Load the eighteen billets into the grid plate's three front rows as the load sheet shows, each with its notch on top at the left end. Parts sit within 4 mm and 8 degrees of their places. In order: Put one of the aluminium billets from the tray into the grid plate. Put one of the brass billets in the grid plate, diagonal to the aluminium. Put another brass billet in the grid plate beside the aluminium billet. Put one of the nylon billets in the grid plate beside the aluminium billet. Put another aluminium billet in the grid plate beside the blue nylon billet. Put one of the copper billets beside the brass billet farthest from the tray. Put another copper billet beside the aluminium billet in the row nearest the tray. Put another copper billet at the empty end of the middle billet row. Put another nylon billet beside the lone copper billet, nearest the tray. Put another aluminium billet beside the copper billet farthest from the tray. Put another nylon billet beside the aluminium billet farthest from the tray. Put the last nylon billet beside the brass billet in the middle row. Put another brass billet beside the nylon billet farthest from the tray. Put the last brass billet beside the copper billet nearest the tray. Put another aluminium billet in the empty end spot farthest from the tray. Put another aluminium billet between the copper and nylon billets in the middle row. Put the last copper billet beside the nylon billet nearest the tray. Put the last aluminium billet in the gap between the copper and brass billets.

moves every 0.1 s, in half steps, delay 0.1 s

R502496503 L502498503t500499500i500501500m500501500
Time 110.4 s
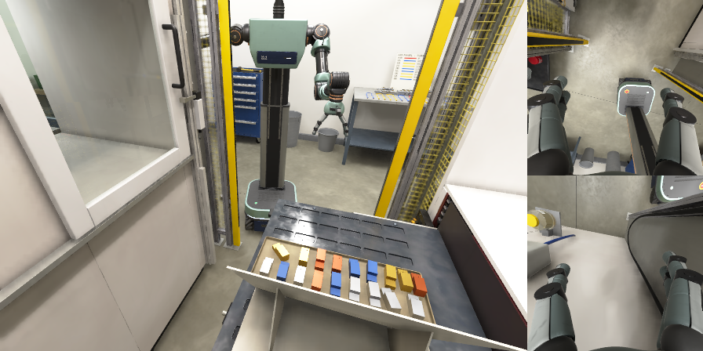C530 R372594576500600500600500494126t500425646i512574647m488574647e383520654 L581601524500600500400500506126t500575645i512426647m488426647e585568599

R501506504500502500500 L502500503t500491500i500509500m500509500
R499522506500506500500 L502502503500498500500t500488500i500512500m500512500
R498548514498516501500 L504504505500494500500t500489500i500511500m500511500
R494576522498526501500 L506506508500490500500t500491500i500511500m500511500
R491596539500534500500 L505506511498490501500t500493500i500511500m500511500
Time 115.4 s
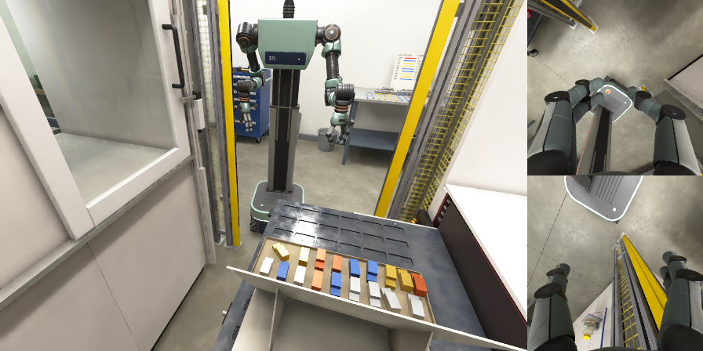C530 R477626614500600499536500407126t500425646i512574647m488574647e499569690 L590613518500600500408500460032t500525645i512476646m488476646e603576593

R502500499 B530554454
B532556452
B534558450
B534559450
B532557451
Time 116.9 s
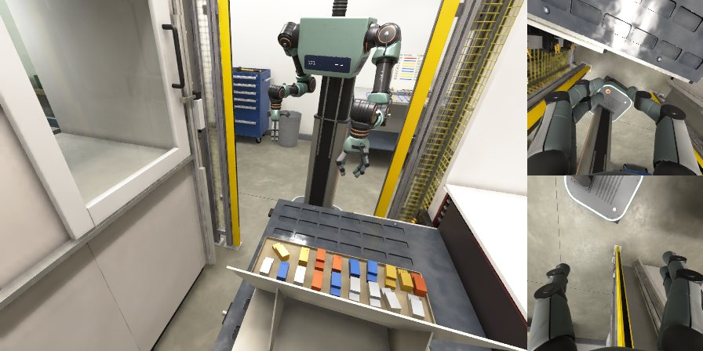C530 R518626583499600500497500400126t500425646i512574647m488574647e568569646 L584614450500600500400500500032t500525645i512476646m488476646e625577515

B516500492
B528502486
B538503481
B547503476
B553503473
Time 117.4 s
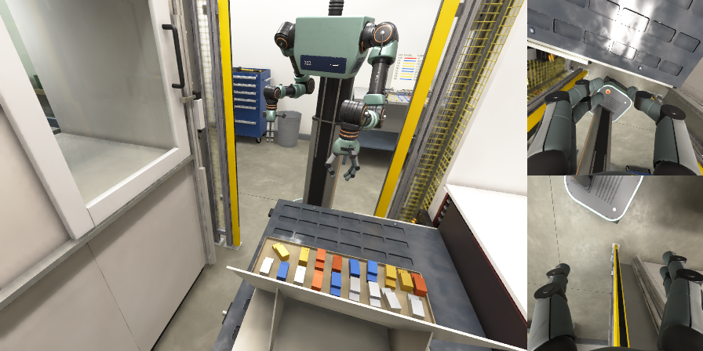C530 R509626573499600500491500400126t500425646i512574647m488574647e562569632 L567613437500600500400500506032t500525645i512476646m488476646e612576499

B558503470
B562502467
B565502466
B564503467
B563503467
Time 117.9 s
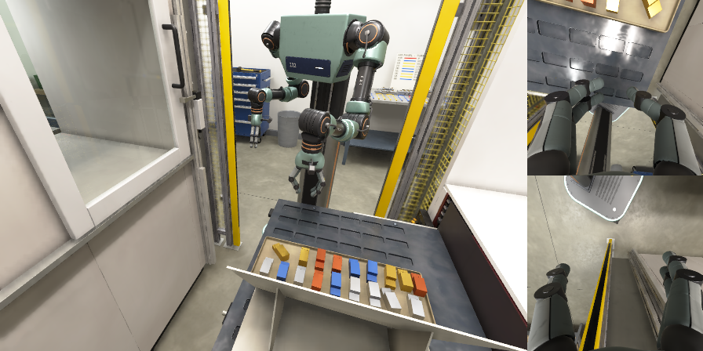C530 R488627555500600500479500402126t500425646i512574647m488574647e549569607 L529614413500600500402500518032t500525645i512476646m488476646e582576469

B561502468
B555502471
B547503475
B539502480
B531502484
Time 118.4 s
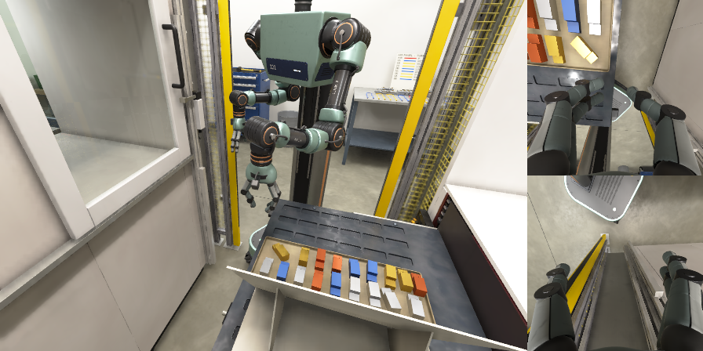C530 R468627541500600500468500405126t500425646i512574647m488574647e535569588 L493614396500600500404500528032t500525645i512476646m488476646e554577447

B520501489
B509501495
hold
hold
hold
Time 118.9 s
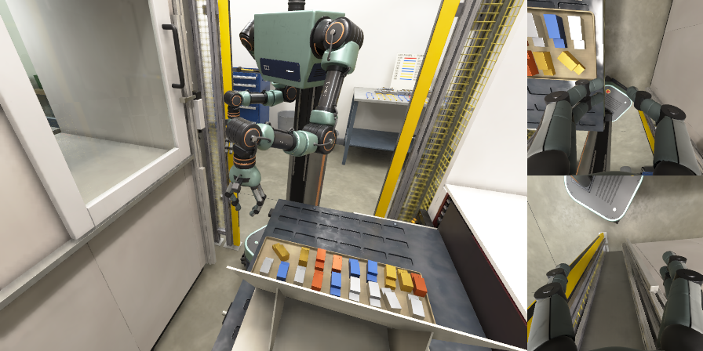C530 R466626540499600500467500406126t500425646i512574647m488574647e532569584 L489613394500600500405500530032t500525645i512476646m488476646e548577443

hold
hold
hold
hold
hold
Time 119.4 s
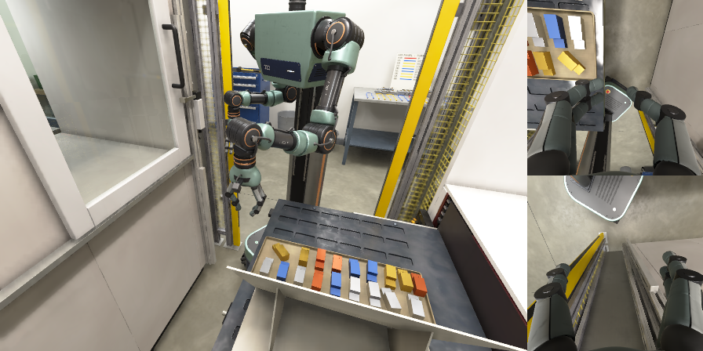C530 R465627540500600500467500406126t500425646i512574647m488574647e532569584 L488614394500600500405500530032t500525645i512476646m488476646e548576443

hold
L509510489
L518526470
L535548442
L550568419
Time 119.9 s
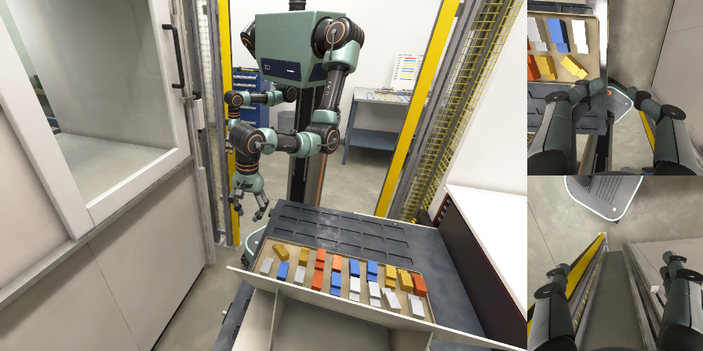C530 R465627540500600500467500406126t500425646i512574647m488574647e532569584 L494622385500600500405500530032t500525645i512476646m488476646e552575438

L555572413
L553568419
L537554443
L522538466
L509522486
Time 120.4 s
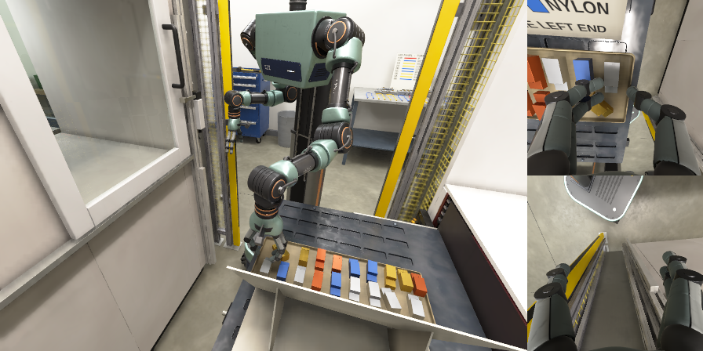C530 R466626540500600500467500406126t500425646i512574647m488574647e532569584 L504637368500600500404500530032t500525645i512476646m488476646e556570428

L502510496
L501504502
L500502503
hold
hold
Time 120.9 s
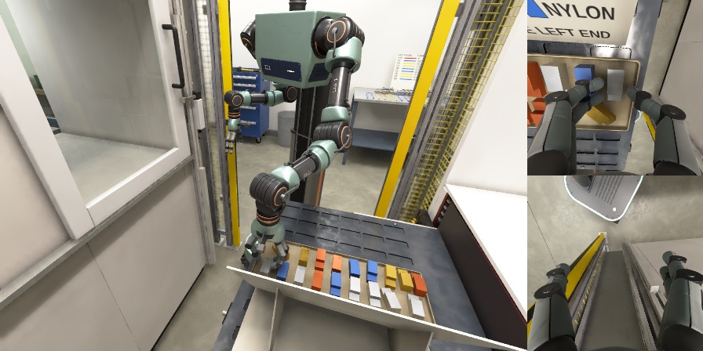C530 R466626540500600500467500406126t500425646i512574647m488574647e532569584 L504639368500600500405500530032t500525645i512476646m488476646e555570428

hold
hold
hold
L502496503
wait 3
L500512503
L498526504
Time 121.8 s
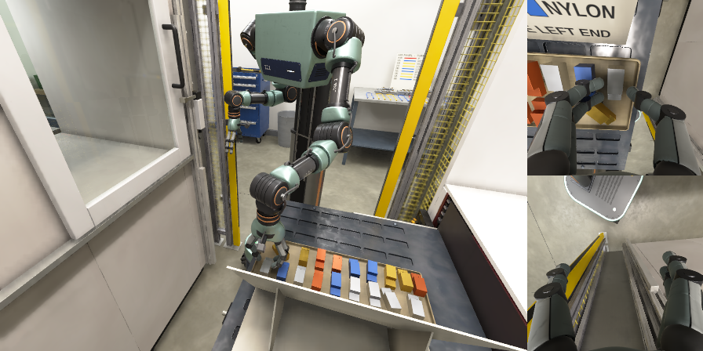C530 R466626540500600500467500406126t500425646i512574647m488574647e532569584 L504640368500600500405500530032t500525645i512476646m488476646e555570428

L495526504
L492516503
L494508505
hold
hold
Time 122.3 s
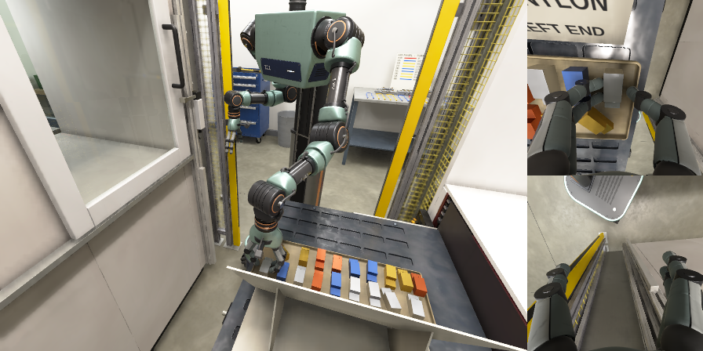C530 R466626540500600500467500406126t500425646i512574647m488574647e532569584 L503645368500600500405500530032t500525645i512476646m488476646e552570429

hold
Lt500496500i500505500m500505500
hold
Lt500496500
Lt500496500i500505500m500505500
Lt500496500
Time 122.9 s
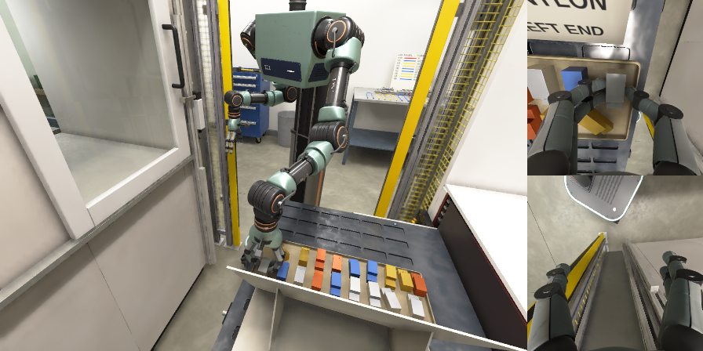C530 R466626540500600500467500406126t500425646i512574647m488574647e532569584 L503645368500600500405500530023t500521646i512481647m488481647e553570429

Lt500496499i500503499m500503499
Lt500486494i500510496m500510496
L501498502t500478490i500517493m500517493
L501490502i500516494m500516494
L501474502i500517494m500517494
L501462502
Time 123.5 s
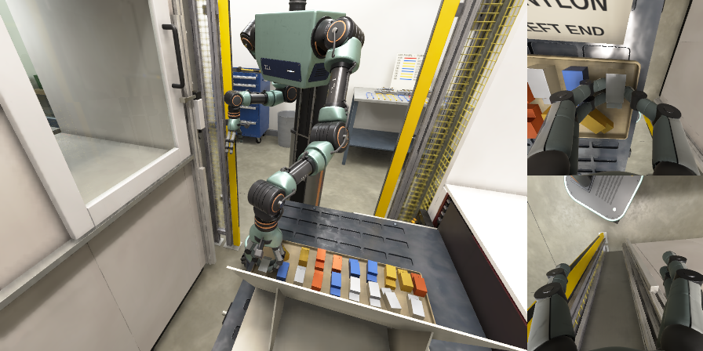C530 R466626540500600500467500406126t500425646i512574647m488574647e532569584 L503642368500600500405500530020t500519645i512482646m488482646e553570429

L501456502
L504462509501506502500
L513472518501516502500
L530486538500530500500
L547494560500550500500
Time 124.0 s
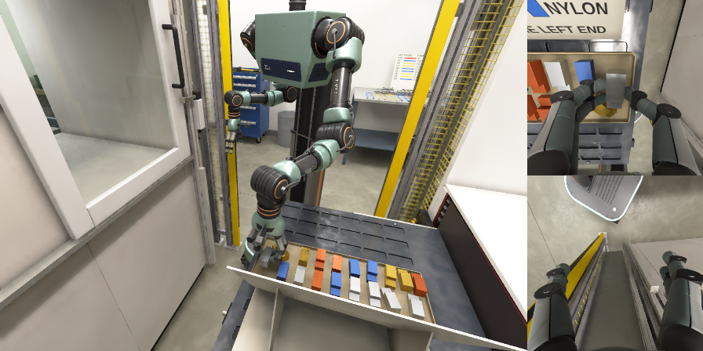C530 R466626540500600500467500406126t500425646i512574647m488574647e532569584 L506635372499600500409500541020t500519645i512482646m488482646e561572430

L560496578500566500500
L569496591502576499500
L571498597502580499500
L573500596500582500500
L571500594500582500500t500481492i500516494m500516494
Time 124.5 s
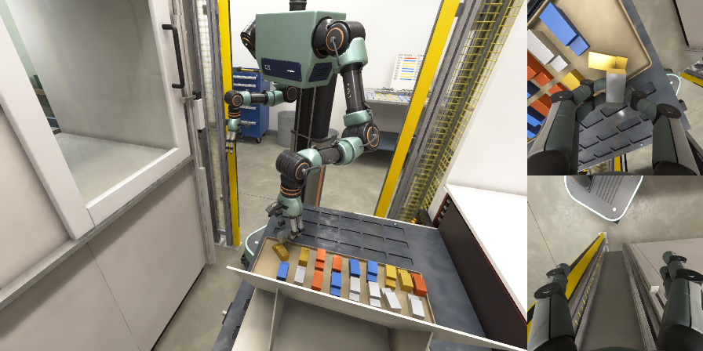C530 R466626540500600500467500406126t500425646i512574647m488574647e532569584 L526635398500600499465500594020t500519645i512482646m488482646e588575443

L571498594502580499500
L568498589502576499500
L557498577501566502500
L546506563501554502500
L530520540502534499500
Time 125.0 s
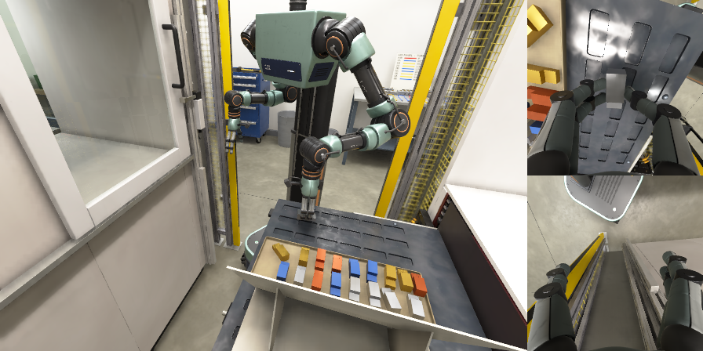C530 R466626540499600500467500406126t500425646i512574647m488574647e532569584 L542636419499600500525500597020t500519645i512482646m488482646e612565452

L515532521502518499500
L504534509
L500528503
L498518501
L500510500
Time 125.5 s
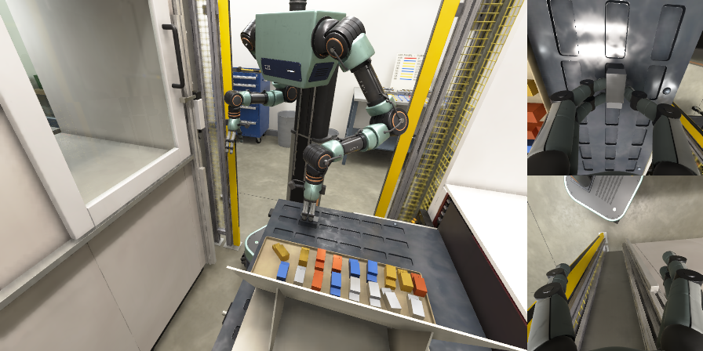C530 R466626540499600500467500406126t500425646i512574647m488574647e532569584 L543643421500600501530499595020t500519645i512482646m488482646e611568458

hold
hold
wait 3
L498500501
hold
hold
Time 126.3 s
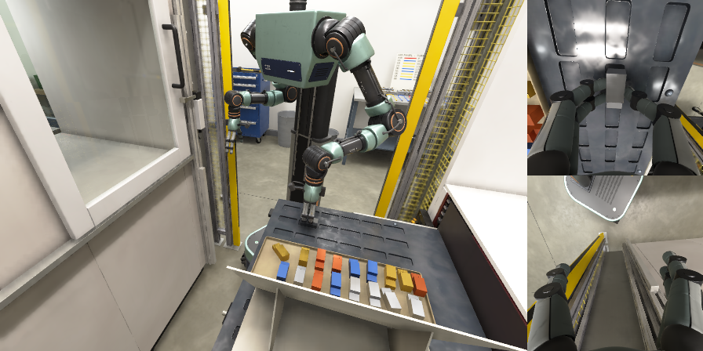C530 R466626540499600500467500406126t500425646i512574647m488574647e532569584 L543644420500600501530500595020t500519645i512482646m488482646e610568459

hold
L497500500
L494504499499502498500
L494508499
L497512502
L500510500
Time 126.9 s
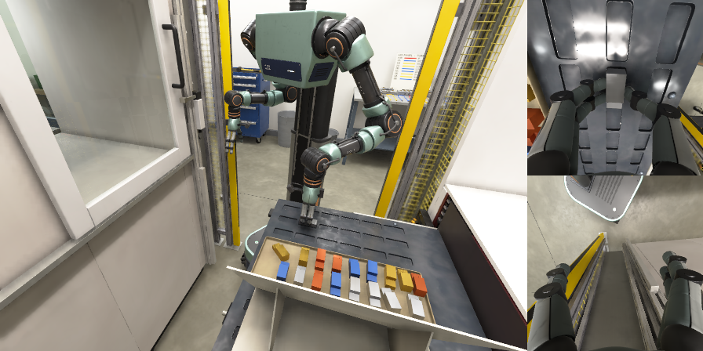C530 R466626540499600500467500406126t500425646i512574647m488574647e532569584 L542646420500600500531500595020t500519645i512482646m488482646e608570460

L500508500
hold
hold
hold
L500500503t500490496i500508497m500508497
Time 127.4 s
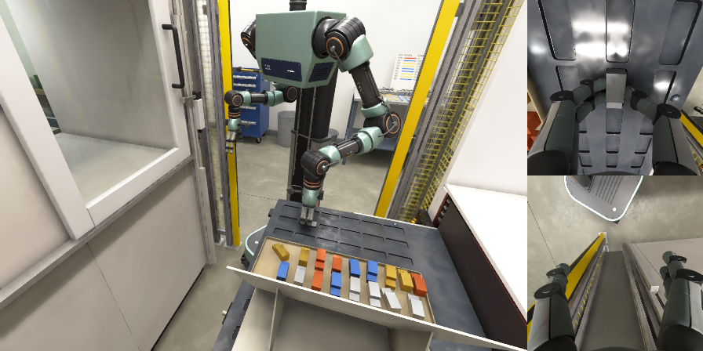C530 R466626540499600500467500406126t500425646i512574647m488574647e532569584 L542647420500600500531500595020t500519645i512482646m488482646e608570461

Lt500499500i500501500m500501500
Lt500502500i500499500m500499500
L500496500t500502500i500497500m500497500
L500482500t500503500i500496500m500496500
L501466502
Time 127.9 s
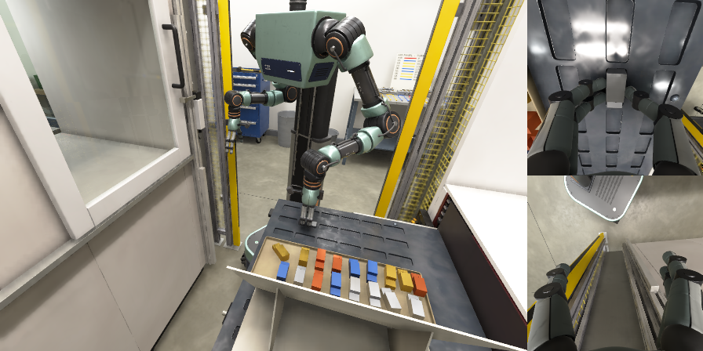C530 R466626540500600500467500406126t500425646i512574647m488574647e532569584 L542645420500600500531500595027t500523645i512479646m488479647e608570460

L500456503i500498500m500498500
L500456500500498500500t500501500i500498500m500498500
L495468494500488500500t500501500
L489480485500474500500t500501500
L480490473500450500500t500501500
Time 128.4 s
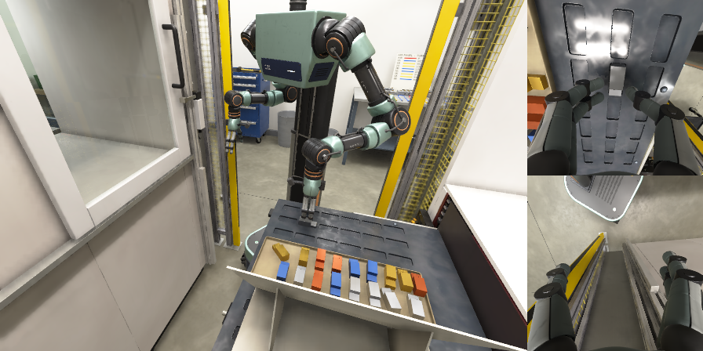C530 R466626540499600500467500406126t500425646i512574647m488574647e532569584 L541636418500600500516500599031t500524645i512476647m488476647e611567454

L470496460500426500500
L463498450500412500500
L463498446500404500500
L463498446500400500500
L461498444498398501500
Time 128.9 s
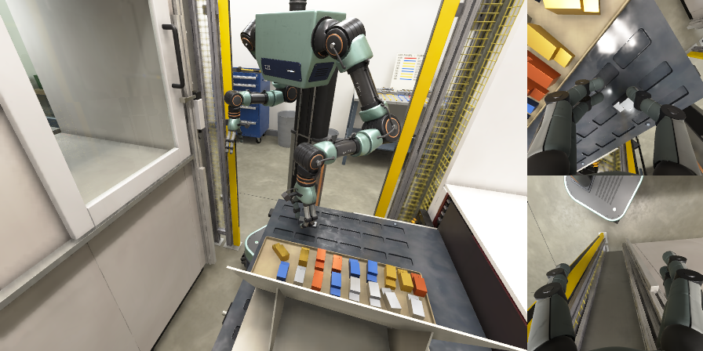C530 R466626540499600500467500406126t500425646i512574647m488574647e532569584 L531636403500600501435500576032t500525645i512476647m488476647e599572447

L463498446498400501500
L463498446498400501500
L463498446500400500500
L461498447500402500500
L465498452499410498500
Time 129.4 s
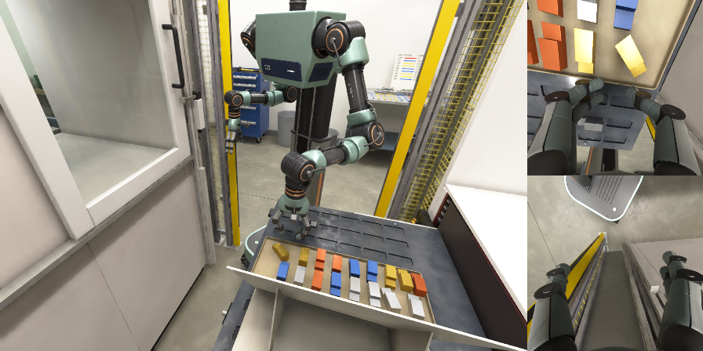C530 R466626540499600500467500406126t500425646i512574647m488574647e532569584 L521636389500600501400500500032t500525645i512476647m488476647e583575439

L472498458499422498500
L482500471498446501500
L488504484498466501500
L496508495498484501500
L500508500
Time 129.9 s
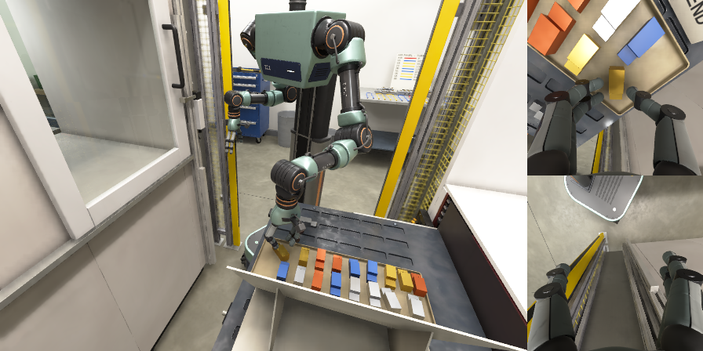C530 R466626540500600500467500406126t500425646i512574647m488574647e532569584 L516638382499600500410500456032t500525645i512476647m488476647e575575436

L501508502
L500504503
hold
hold
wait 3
L502496503
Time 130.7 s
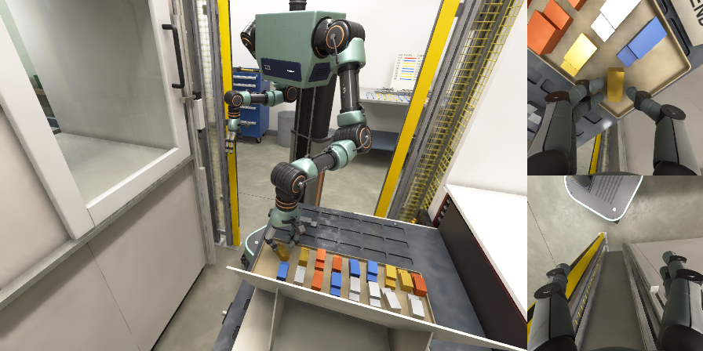C530 R466626540500600500467500406126t500425646i512574647m488574647e532569584 L516639382499600500410499456032t500525645i512476647m488476647e574575436

hold
hold
hold
L501512502
L501526502500500497500
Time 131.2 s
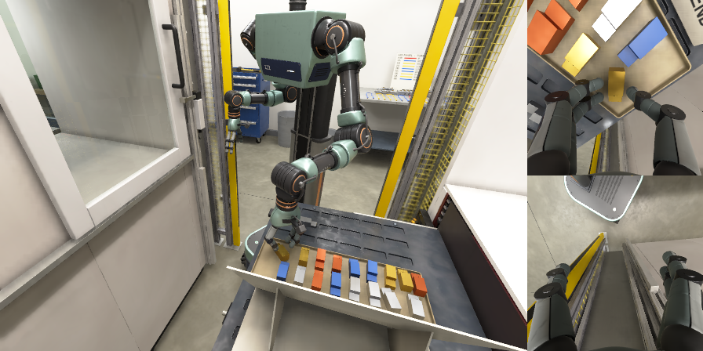C530 R466626540500600500467500406126t500425646i512574647m488574647e532569584 L517640382499600500410499456032t500525645i512476647m488476647e575575437

L498528501
L498520501
L501510502
hold
hold
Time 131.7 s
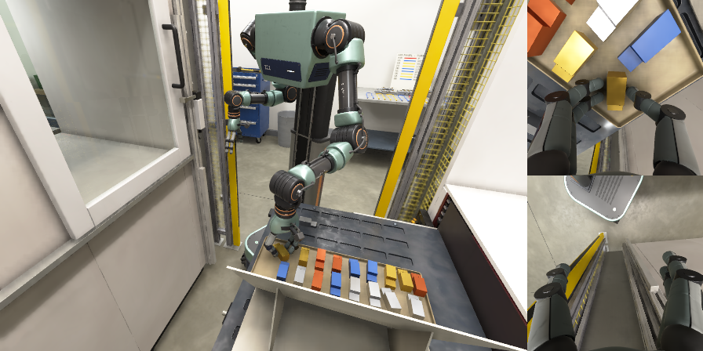C530 R466626540500600500467500406126t500425646i512574647m488574647e532569584 L517645382501600500410501456032t500525645i512476647m488476647e572576438

hold
Lt500496500i500504500m500504500
Li500505500m500505500
Lt500496500i500505500m500505500
Lt500501500i500505500m500505500
Lt500498499i500501499m500502499
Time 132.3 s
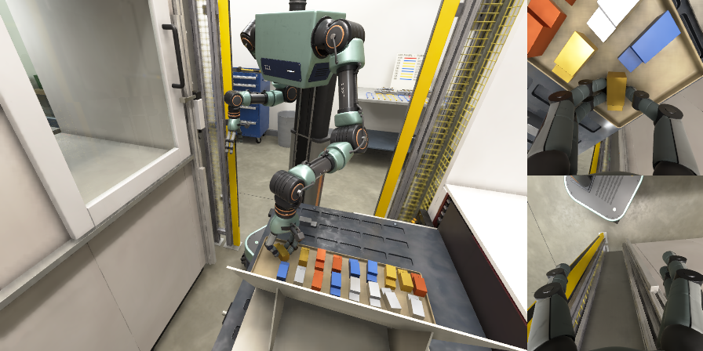C530 R466626540500600500467500406126t500425646i512574647m488574647e532569584 L517645382501600500410501456024t500522645i512482646m488482646e572576438

Lt500488496i500508497m500508497
Lt500478491i500514494m500514494
Lt500474488i500518493m500518493
L500494503i500518493m500518493
L500482503t500476489i500519493m500519493
L500466503
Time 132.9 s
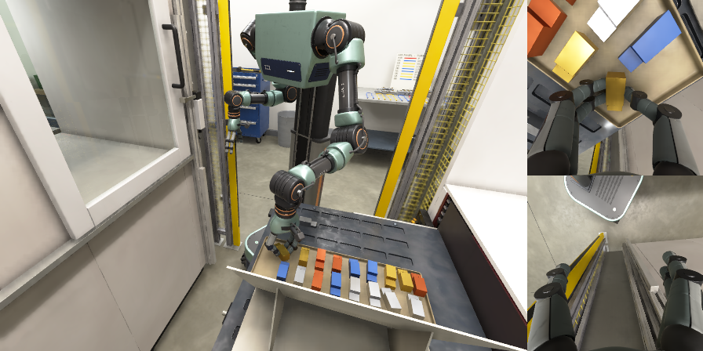C530 R466626540500600500467500406126t500425646i512574647m488574647e532569584 L517643382501600500410501456020t500519644i512482646m488482646e572576437

L501456502498500501500
L501454504t500477490
L504464512500510500500
L506476525500526500500
L509488550500552500500t500478490i500518493m500518493
